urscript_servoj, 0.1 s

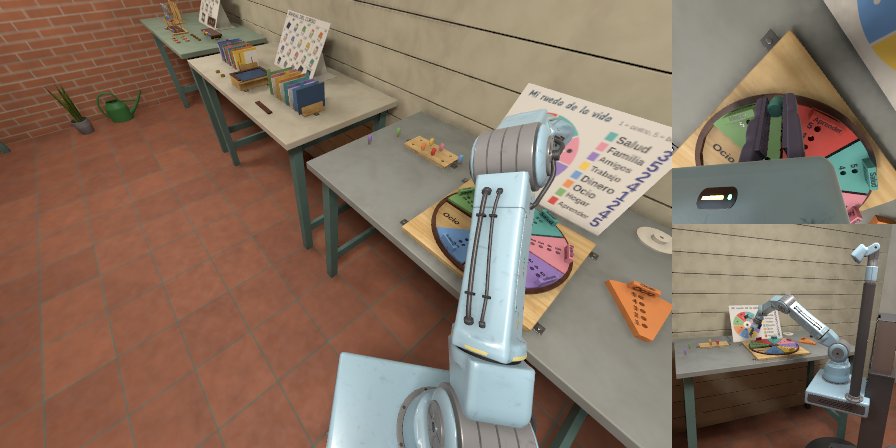R joints -1 51 -41 72 41 66 92, 730 -179 946, 42 13 -90, 29 -96 0, 14. Torso joints 463. Base. Camera 16 198 1447, 64 11 -76, 16 -99 0
servoj([-0.0256, 0.8956, -0.7128, 1.2488, 0.7212, 1.1606, 1.6101])
rq_move(204)
set_torso([0.463])
set_base([0.000, 0.000, 0.0000])

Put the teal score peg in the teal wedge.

servoj([0.0287, 0.8309, -0.7013, 1.3892, 0.7447, 1.1598, 1.4122])
rq_move(254)
set_torso([0.465])
set_base([0.000, 0.000, -0.0001])
